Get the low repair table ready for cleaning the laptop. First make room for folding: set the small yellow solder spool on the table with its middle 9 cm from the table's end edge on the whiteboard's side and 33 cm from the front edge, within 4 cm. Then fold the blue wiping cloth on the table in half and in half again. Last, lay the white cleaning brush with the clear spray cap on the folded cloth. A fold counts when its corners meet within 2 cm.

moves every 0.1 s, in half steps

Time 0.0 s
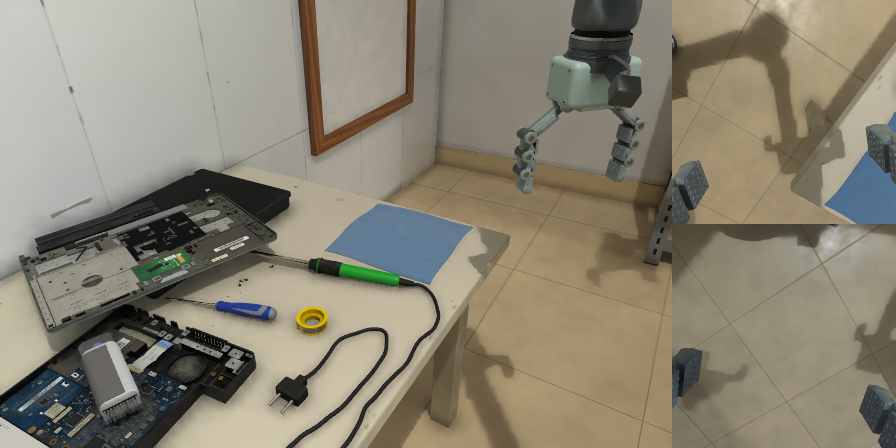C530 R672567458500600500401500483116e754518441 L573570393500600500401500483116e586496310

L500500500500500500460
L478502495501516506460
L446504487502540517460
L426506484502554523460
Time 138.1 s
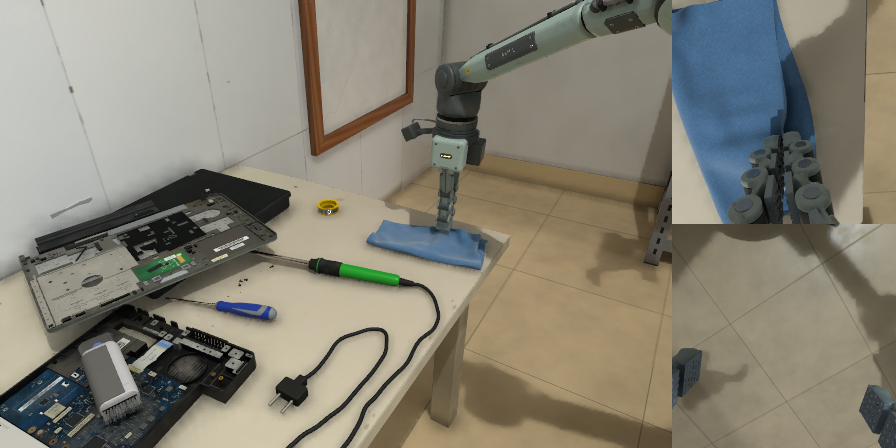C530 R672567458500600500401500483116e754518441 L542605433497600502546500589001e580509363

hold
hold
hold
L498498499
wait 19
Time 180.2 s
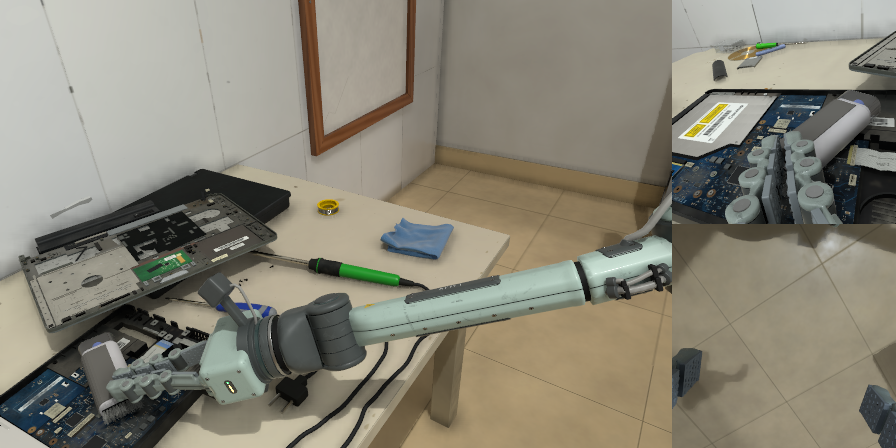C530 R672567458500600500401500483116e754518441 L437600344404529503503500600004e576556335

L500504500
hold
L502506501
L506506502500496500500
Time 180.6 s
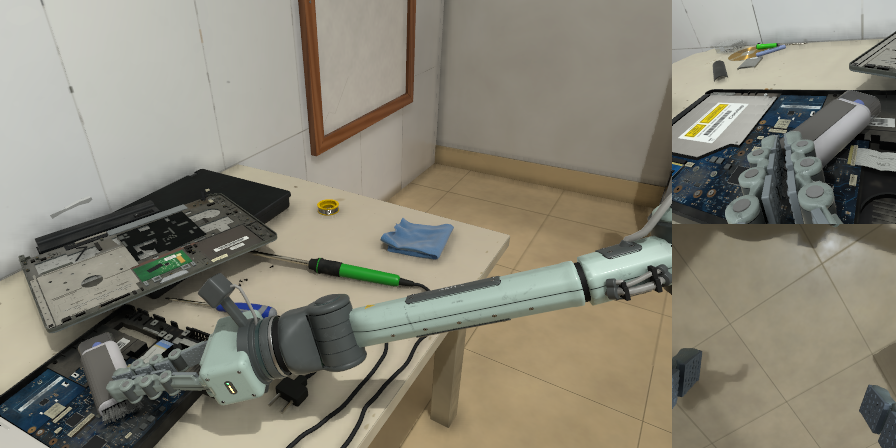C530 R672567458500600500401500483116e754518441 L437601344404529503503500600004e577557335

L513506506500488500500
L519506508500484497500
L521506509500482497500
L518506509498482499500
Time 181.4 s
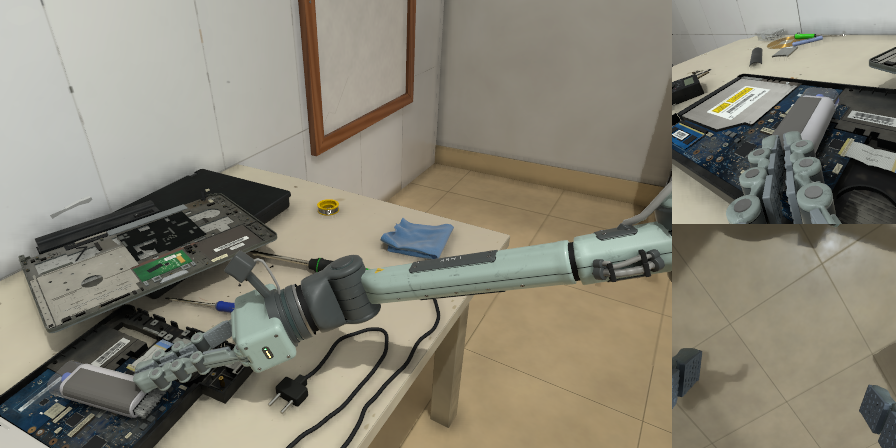C530 R672567458500600500401500483116e754518441 L443601348406528479478500597004e576553333

L510506513501484498500
L510506513501486498500
L511506512501486498500
L510504510501488498500
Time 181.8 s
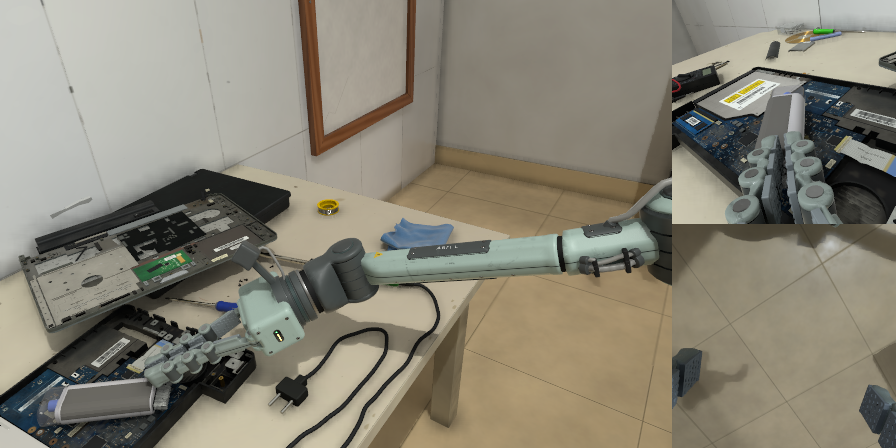C530 R672567458500600500401500483116e754518441 L446601350410529468467500594004e576556340

hold
L500504503
L499504502500500500500
hold
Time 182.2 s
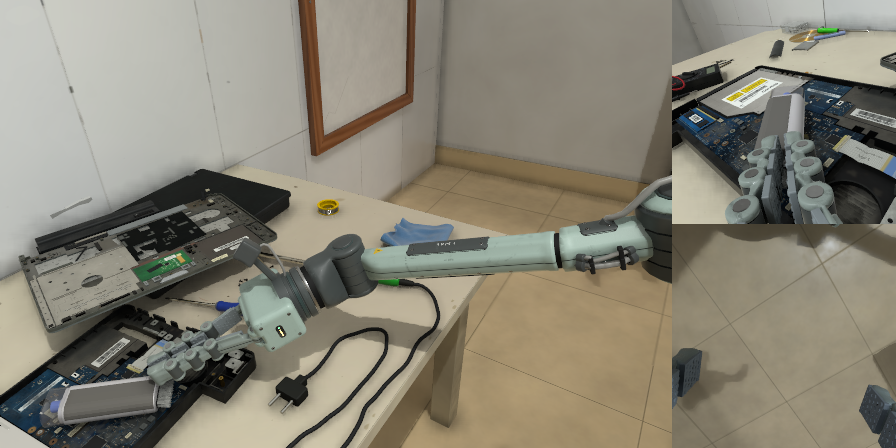C530 R672567458500600500401500483116e754518441 L446601350410529467465500594004e577557343

hold
hold
L504490498501504498500
L507478498501508498540
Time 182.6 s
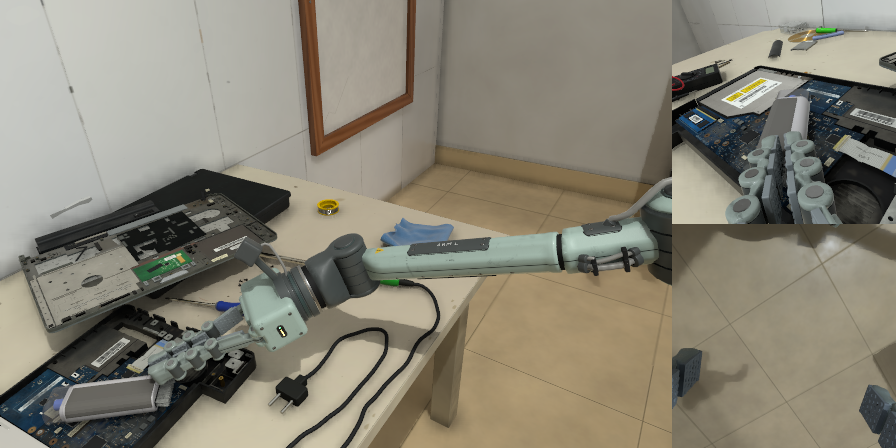C530 R672567458500600500401500483116e754518441 L446599350410529468467500594004e576556339

L509472495501516498540
L512480494501524496540
L518486494499530494540
L519490495501532493540
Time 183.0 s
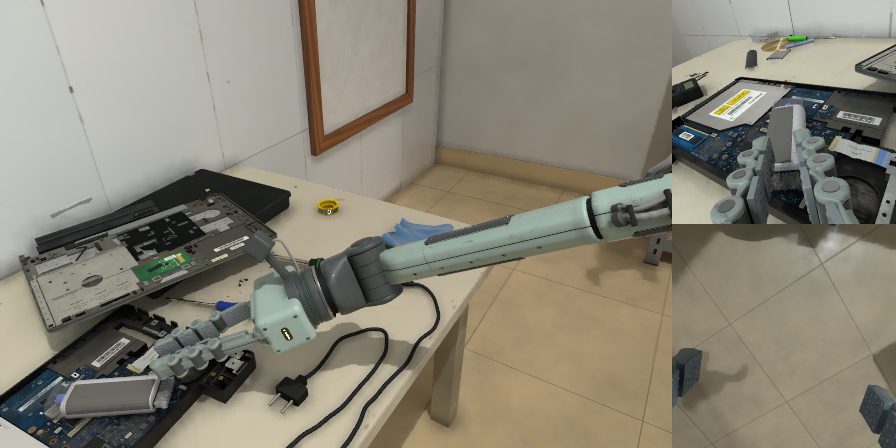C530 R672567458500600500401500483116e754518441 L450595349406531486486501599025e574537326

L519492492502532494540
L519492489501530493540
L513496490501518493530
L505498494
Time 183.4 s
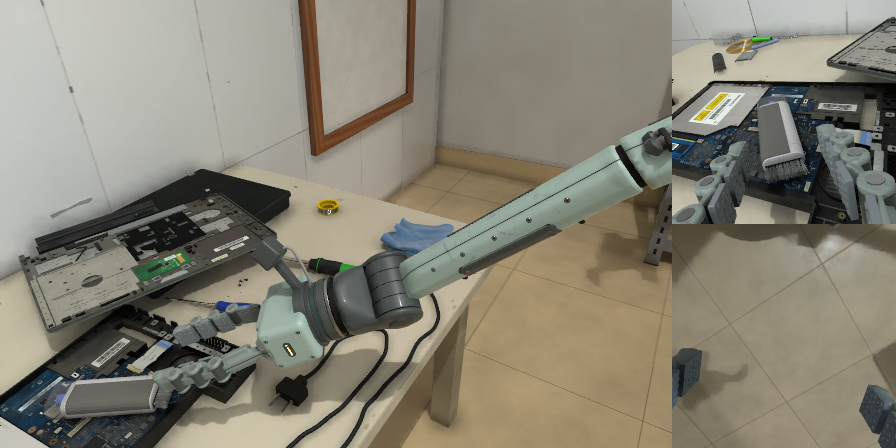C530 R672567458500600500401500483116e754518441 L453594347406534503503500600061e575521326

hold
hold
hold
hold
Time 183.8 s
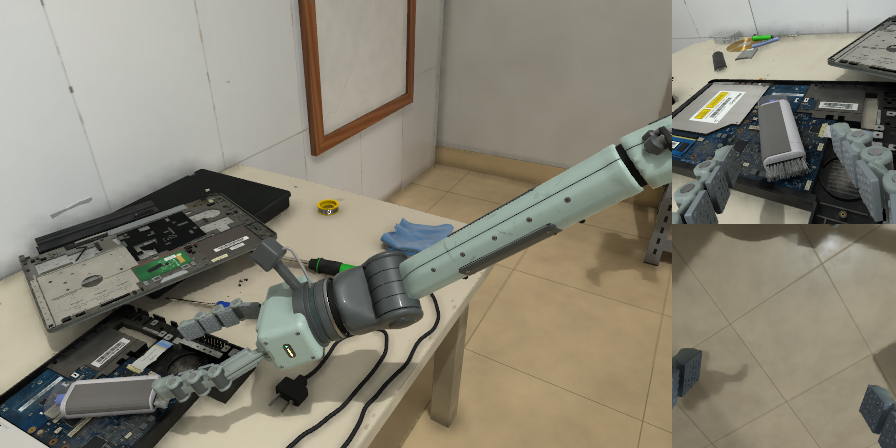C530 R672567458500600500401500483116e754518441 L453594347406535503503500600074e575521326

L487514497498496499500
L477528494498492499500
L473536491498492499500
L473528491500492500500
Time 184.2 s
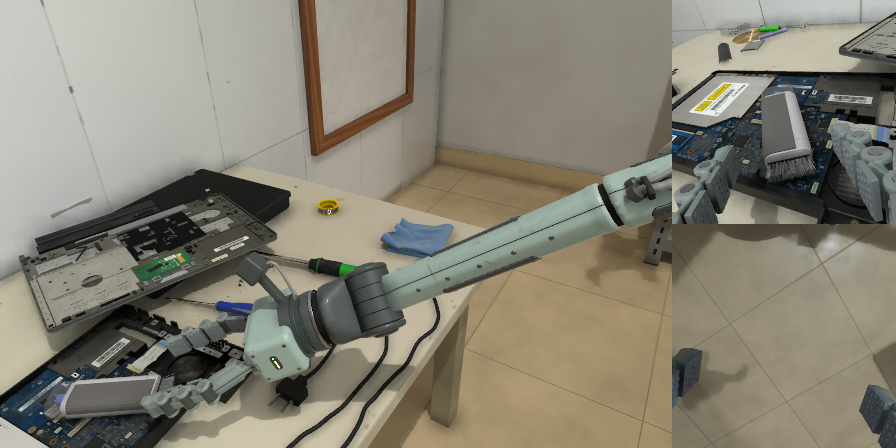C530 R672567458500600500401500483116e755518441 L448600346407536498498501600074e574530326

L472524493
L473520496500498500500
L473514496
L476512498
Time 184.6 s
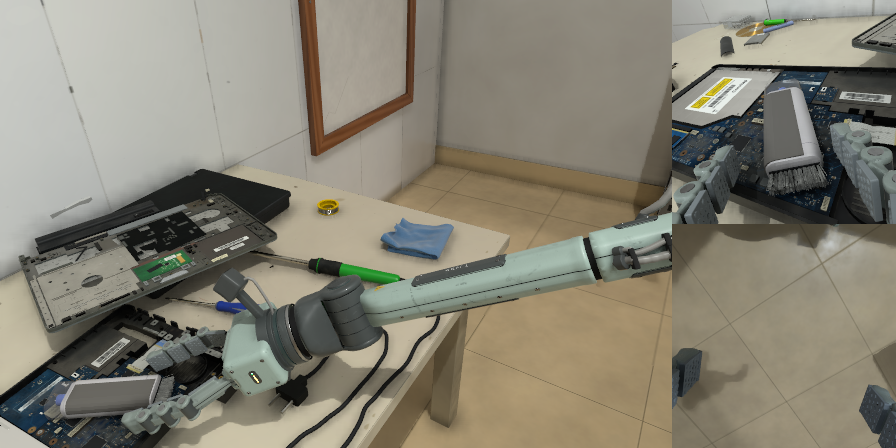C530 R672567458500600500401500483116e755518441 L442604345407536496496500600074e575546327

L478510498
L484508500
L490504502
hold
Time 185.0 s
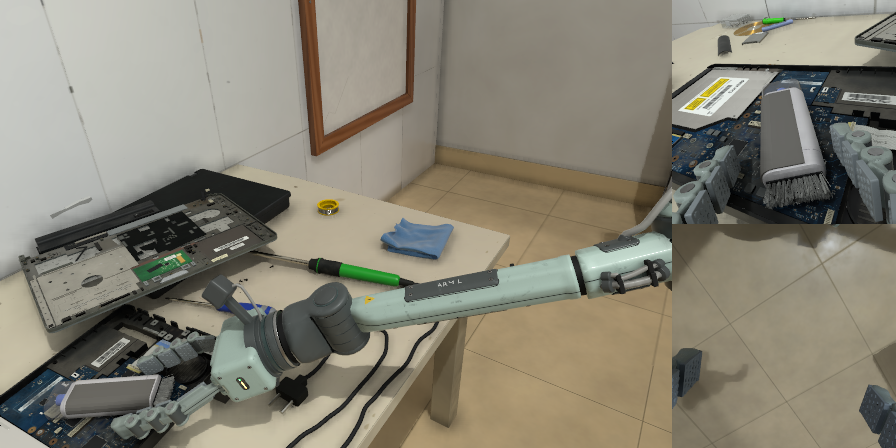C530 R672567458500600500401500483116e754518441 L439605345407536496496500600074e576555335

hold
L500500500500498500460
L500500500
hold
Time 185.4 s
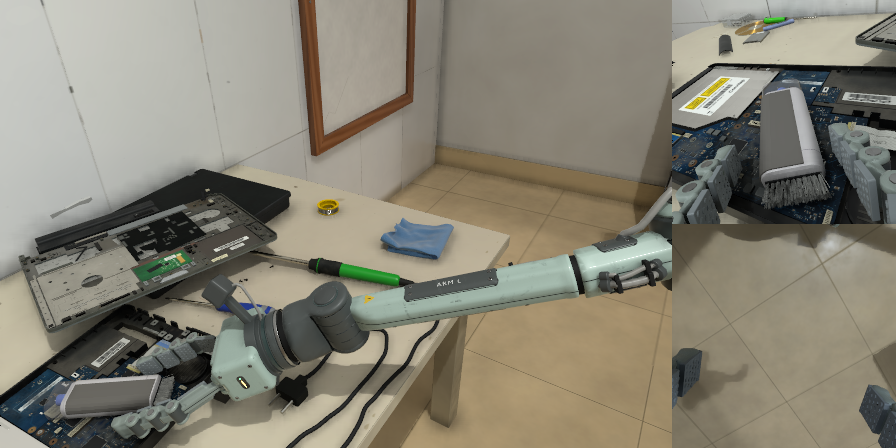C530 R672567458500600500401500483116e754518441 L439605345407536495495500600068e576556336

hold
hold
hold
hold
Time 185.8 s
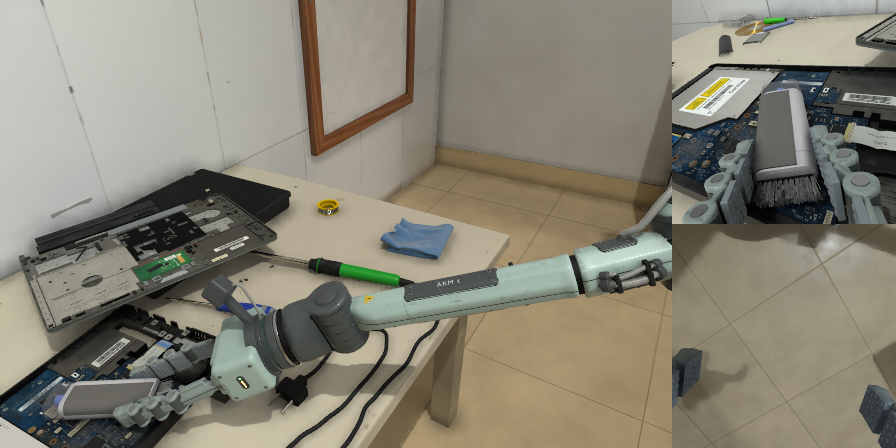C530 R672567458500600500401500483116e754518441 L439605345407536495495500600043e576556336

hold
hold
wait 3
L498498499
hold
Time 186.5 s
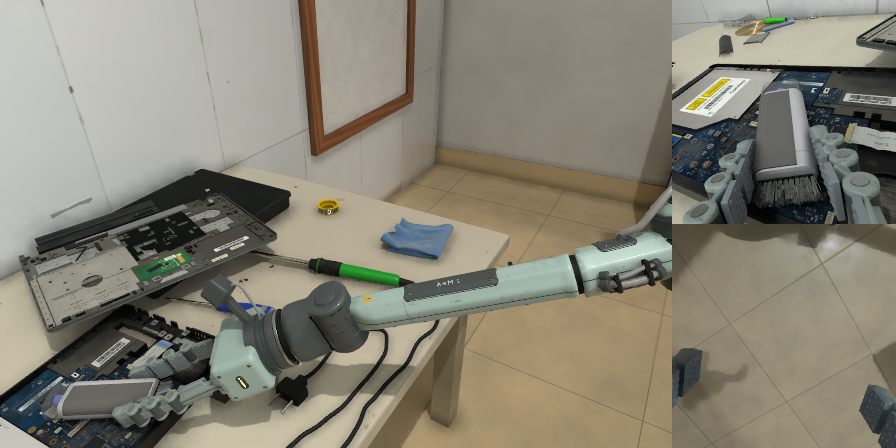C530 R672567458500600500401500483116e754518441 L439605345407536495495500600043e576556336

hold
L500500500
hold
L500496500
L506482499
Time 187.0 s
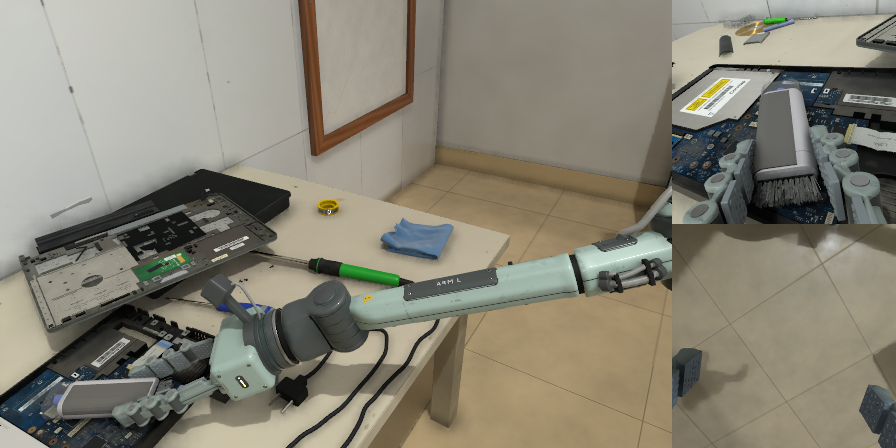C530 R672567458500600500401500483116e754518441 L439605345407536495495500600043e576556336

L514466499
L525460505500502500500
L534464512
L544470525501504498500
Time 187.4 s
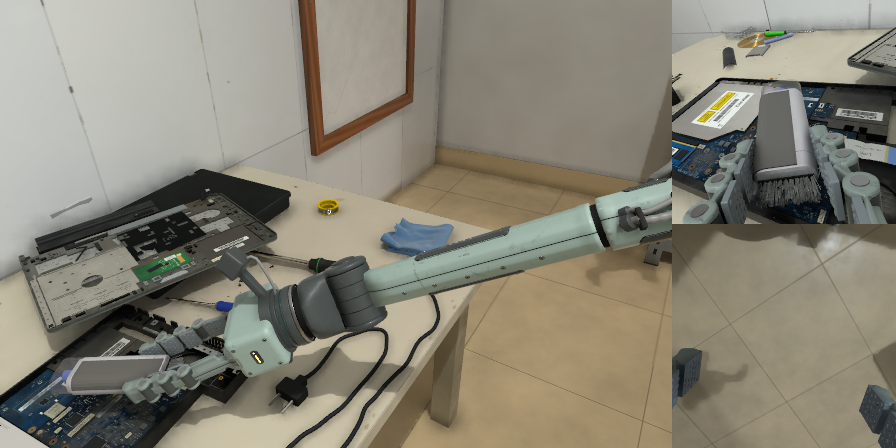C530 R672567458500600500401500483116e754518441 L444597346406535496496500600043e574537326

L557476538500508497500e500398503
L568482547498510499500
L572484554500510500500
L575488560501512498500
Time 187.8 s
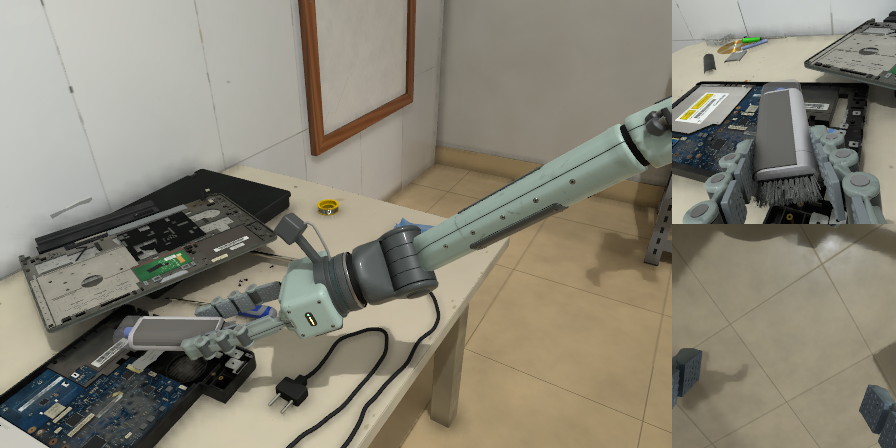C530 R672567458500600500401500483116e754518441 L460592358407535504504500600043e575517326

L575488563501514498500
L575488563500514500500
L575486563500512500500
L575486563500512500500
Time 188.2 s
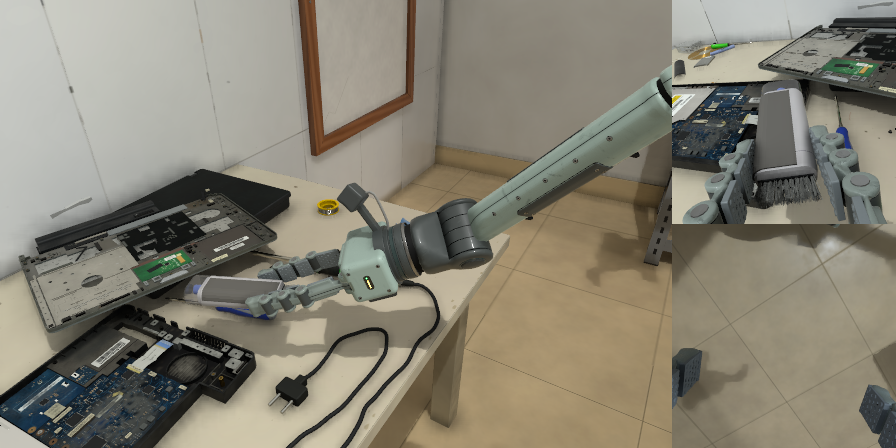C530 R672567458500600500401500483116e754518441 L477589371407535513514500599043e578507326

L575486563500514500500
L574488565500514500500
L572492566500512500500
L572496566500512500500
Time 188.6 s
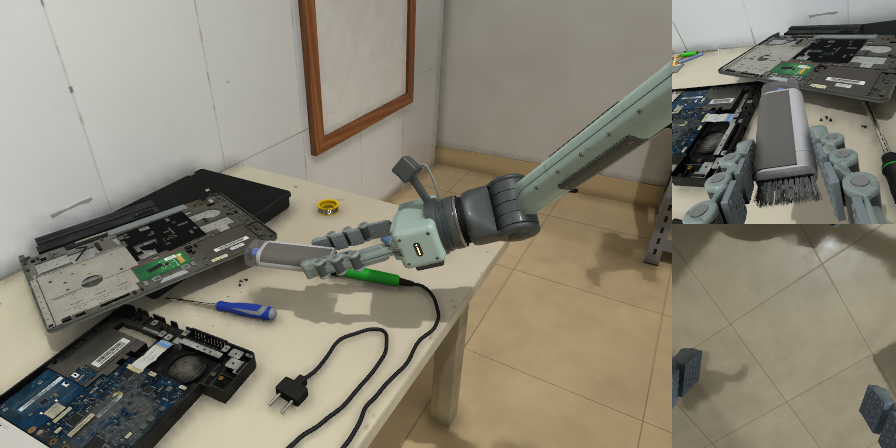C530 R672567458500600500401500483116e754518441 L493587385409535521523501597043e580501326

L572502566501514498500
L571506565500514500500
L569512564500514500500
L568514565500514500500
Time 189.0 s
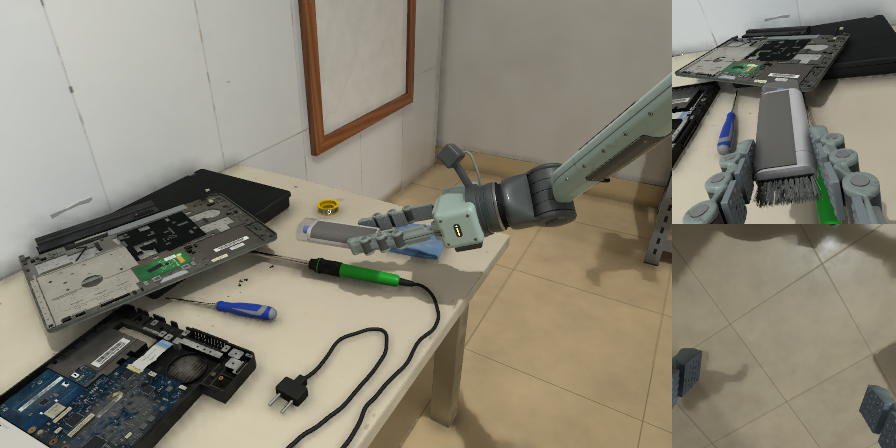C530 R672567458500600500401500483116e754518441 L509589400412536530533501594043e579503327

L568512565500512500500
L570512567500512500500
L570514567500514500500
L569514564500514500500
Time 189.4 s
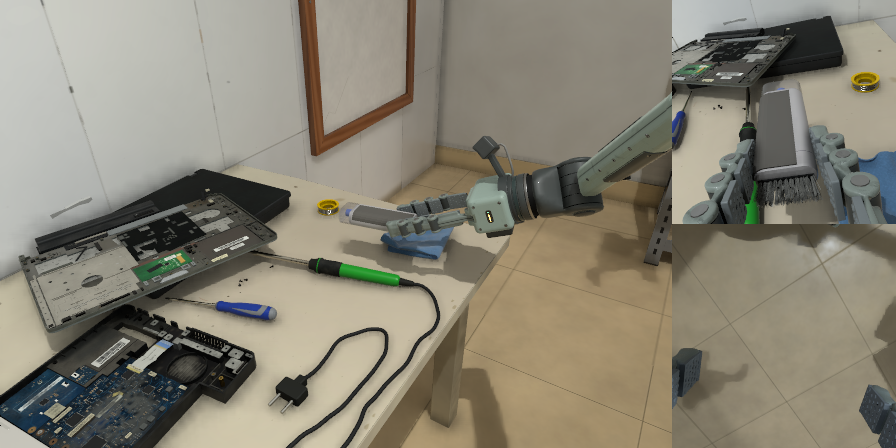C530 R672567458500600500401500483116e754518441 L524592414415536538541501591043e576511328

L569512564500514500500
L565514560500512500500
L557520554502512501500
L543528542503510500500
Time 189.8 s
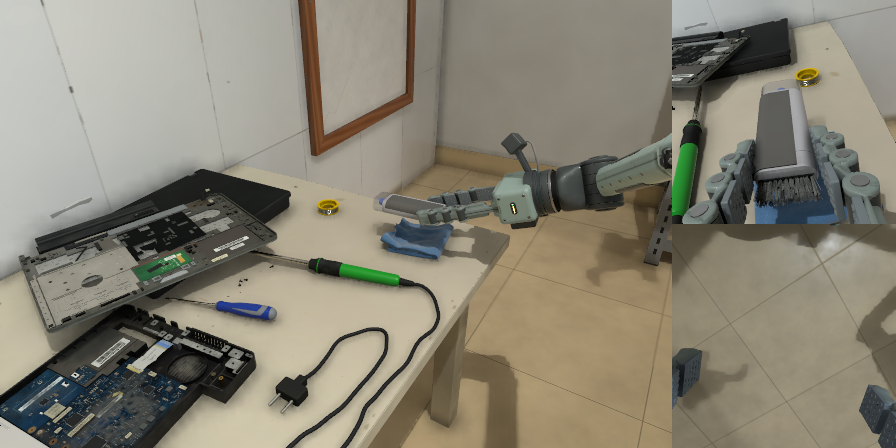C530 R672567458500600500401500483116e754518441 L536595425418536545548501588043e574528327

L529536528
L514530514500504500500
L506516505
hold
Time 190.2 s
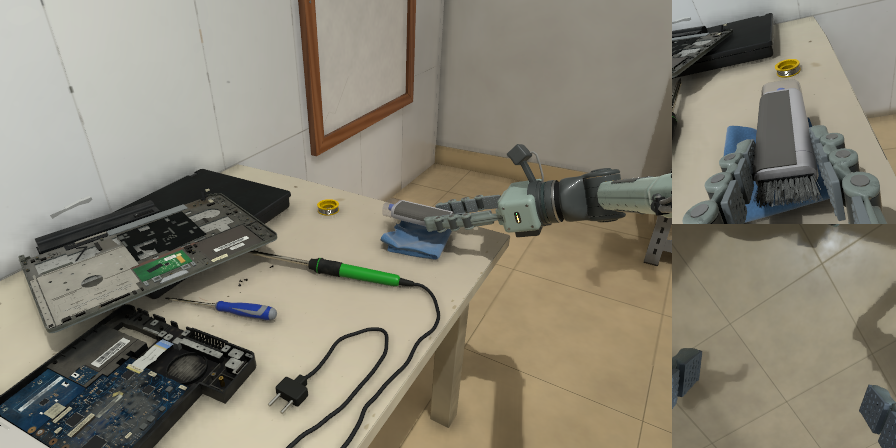C530 R672567458500600500401500483116e754518441 L541601430420536548551501586043e574539327

hold
hold
L498508499
L497516497
L497518497
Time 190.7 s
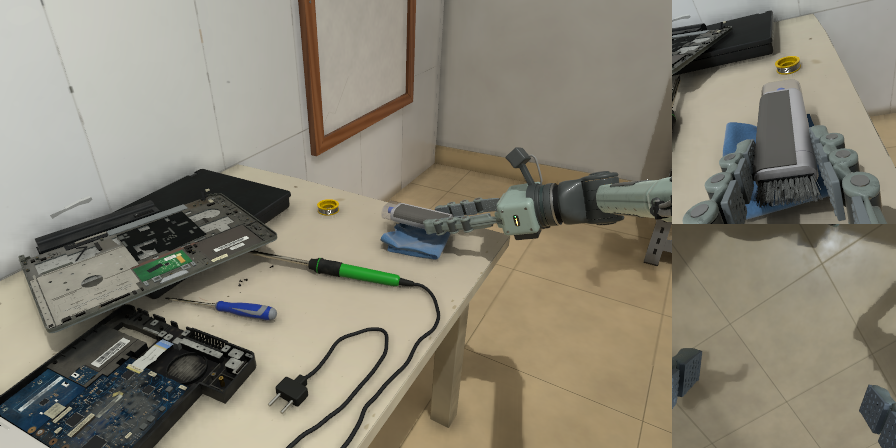C530 R672567458500600500401500483116e754518441 L540603429420536547551501586043e574541327

L497516497
L497516495
L497516495
hold
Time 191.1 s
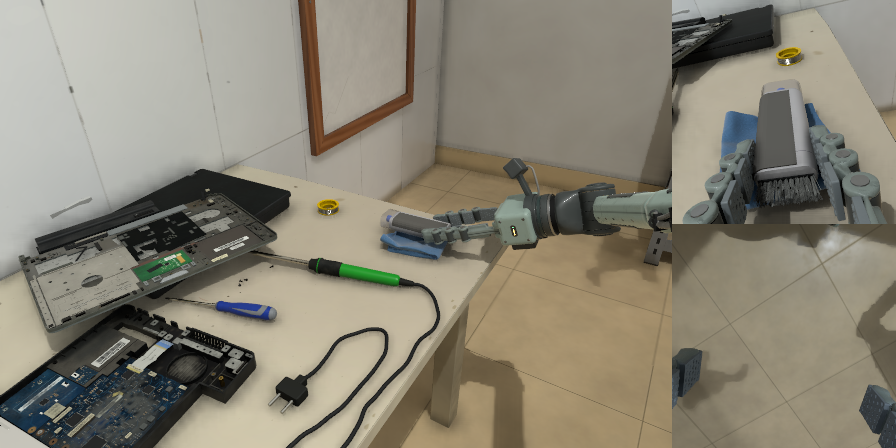C530 R672567458500600500401500483116e754518441 L539606428420536547551501586043e574543326

hold
L500498500
hold
L500500500500500500521
hold
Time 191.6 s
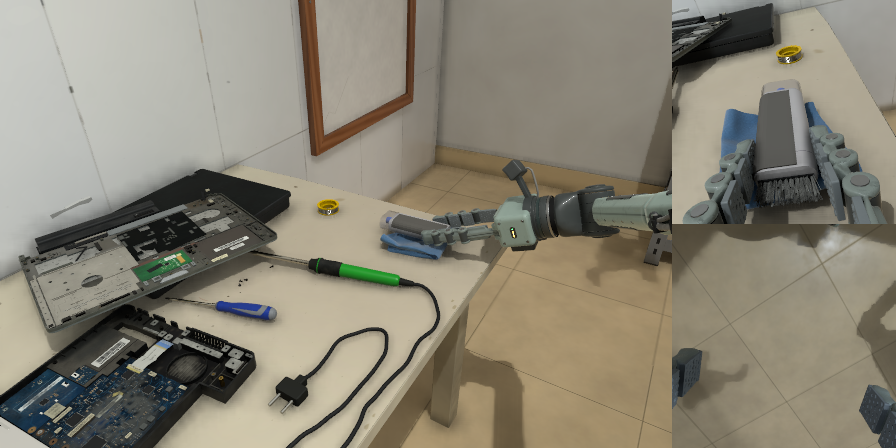C530 R672567458500600500401500483116e754518441 L539607428420536547551501586043e574543326

hold
hold
hold
hold
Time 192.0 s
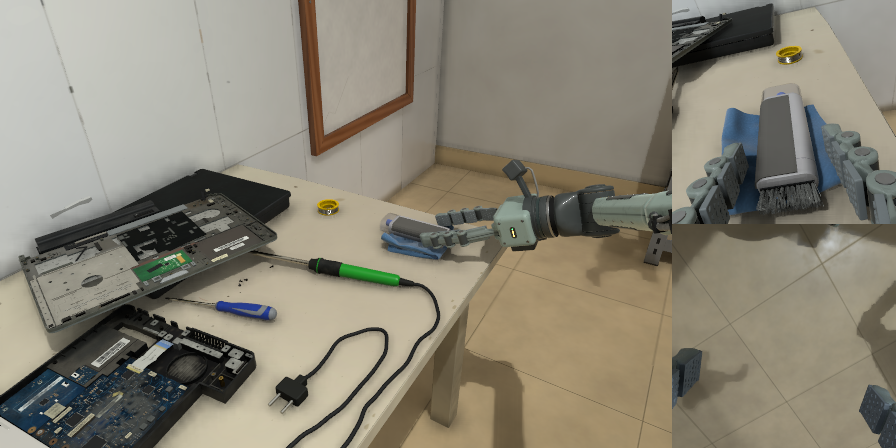C530 R672567458500600500401500483116e754518441 L539607428420536547551501586064e574543326

hold
hold
L501498498
L511488493
L523474488
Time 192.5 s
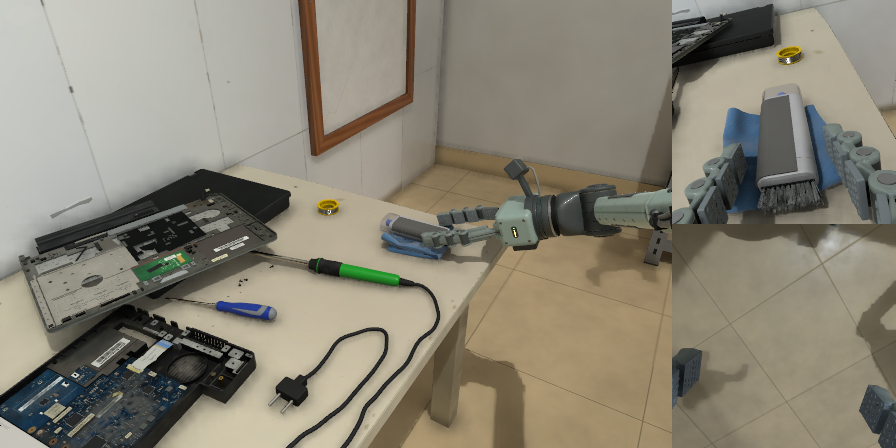C530 R672567458500600500401500483116e754518441 L540606428420536547551501586064e574541326

L525462485500500497500
L523458485495500493500
L521450486491500485500
L519440489488498480500
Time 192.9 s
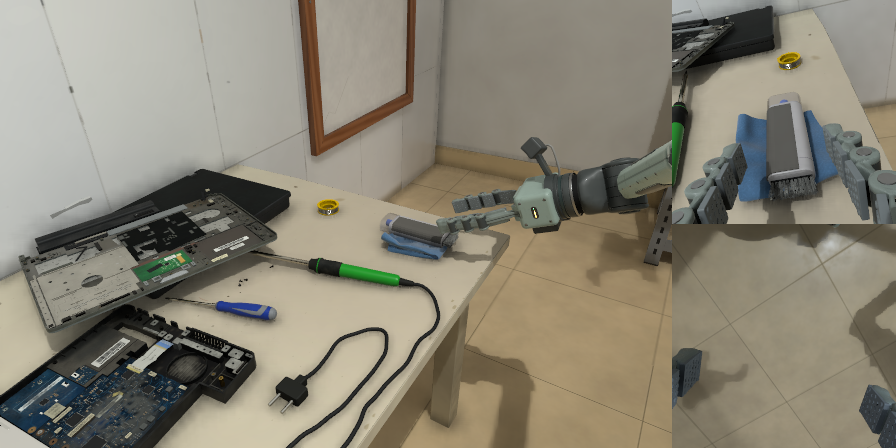C530 R672567458500600500401500483116e754518441 L546596425422542547551500586064e574523328

L516430490485498475500
L516428490483500471500
L516424490481500469500
L515430491483500471500
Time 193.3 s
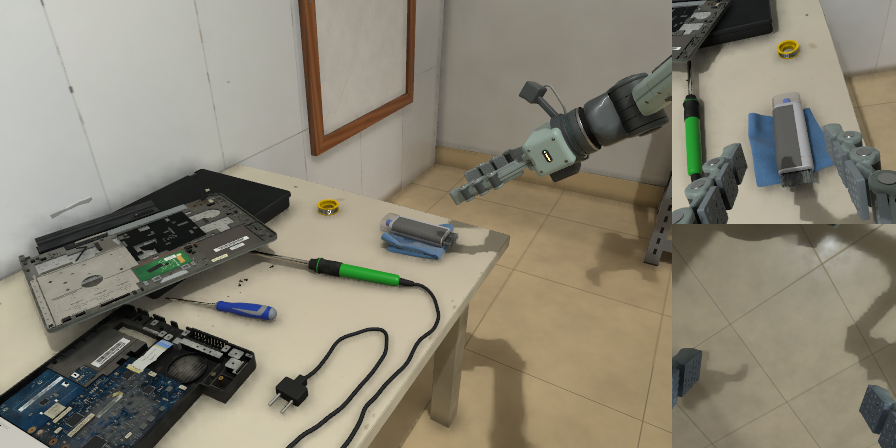C530 R672567458500600500401500483116e754518441 L549581422433562539551501586064e582496327

L510454498491500482500
L503484500498500493500
hold
hold
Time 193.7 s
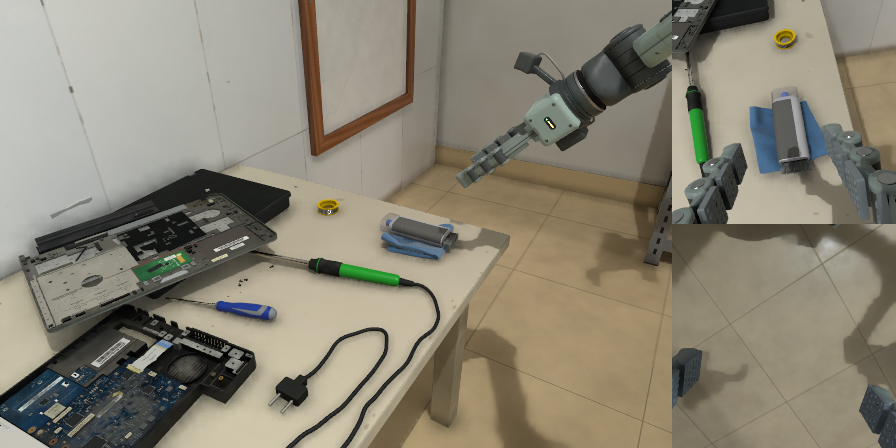C530 R672567458500600500401500483116e754518441 L550575422438570537551500586064e586488326

L481508523493498489521
L465518546486498479500
L460522555483500473500
L460520553483500473500
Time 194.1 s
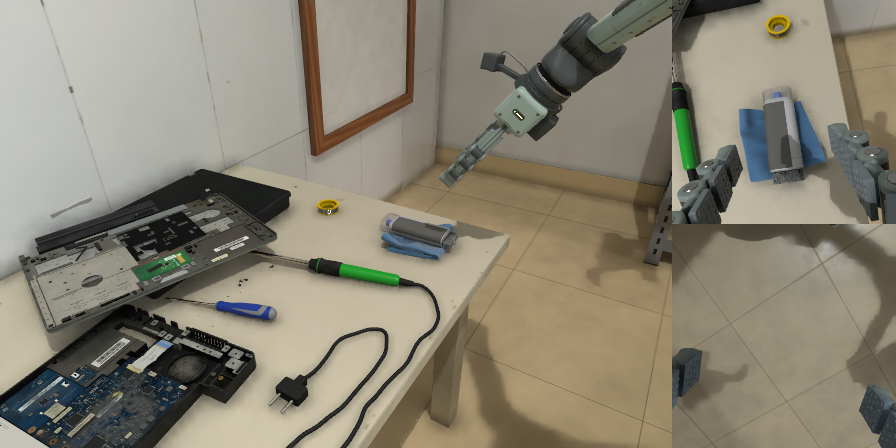C530 R672567458500600500401500483116e754518441 L544578429448580530550501587077e584491335

L459520554486500473500
L459520554486500473500
L459520554486500473500
L460518553487502474500
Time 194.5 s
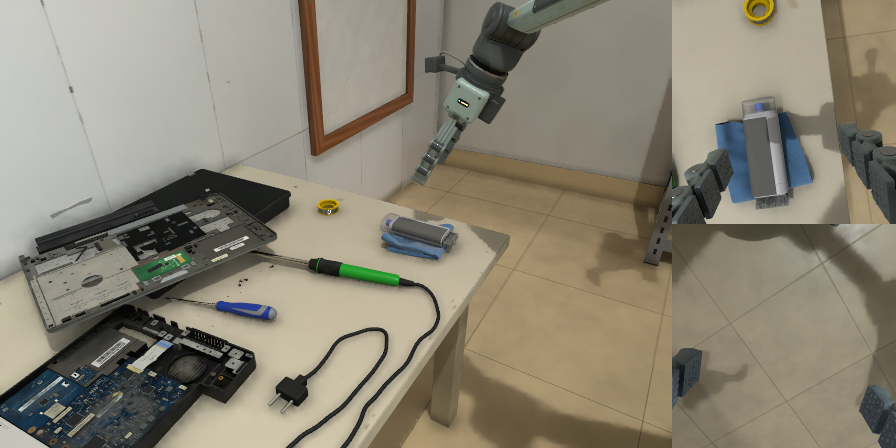C530 R672567458500600500401500483116e755518441 L536582441466592519550501587085e582499353

L463518549488502477500
L465516546488500480500
L477512535491500485500
L490508515498500493500
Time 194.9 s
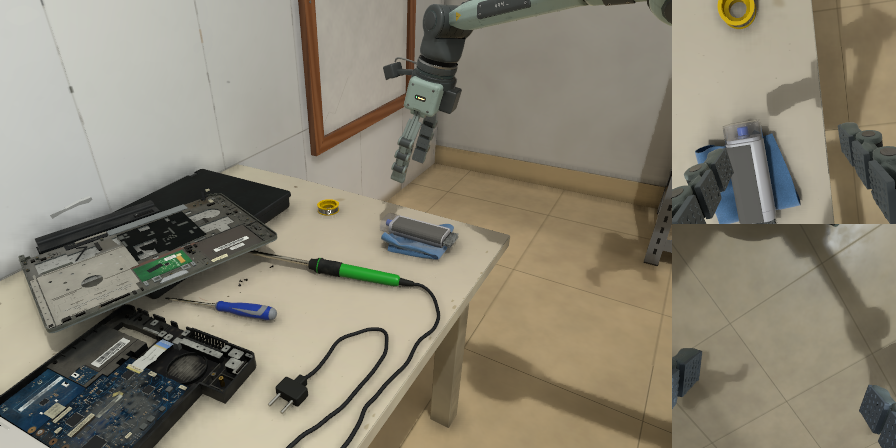C530 R672567458500600500401500483116e755518441 L529586451481598510550501587085e585509374

hold
hold
hold
L504504485506500512481
